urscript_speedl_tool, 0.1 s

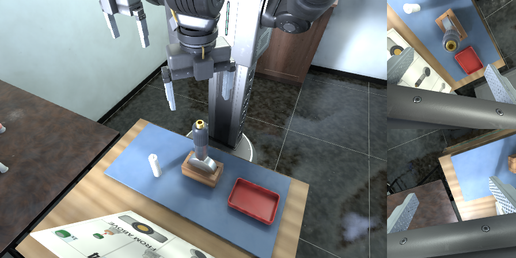R -195 268 599, 0 100 0, 83 0 -55, 110. L 0 299 357, 0 100 0, 97 0 24, 110. Camera 623, -3 74 67, 100 4 0

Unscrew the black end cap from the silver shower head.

speedl(in_tool([0.000, 0.000, 0.000, 0.00, 0.00, 0.00]), a=5) # right
rq_move(0) # right
speedl(in_tool([0.003, -0.001, 0.045, 0.01, -0.02, 0.78]), a=5) # left
rq_move(0) # left
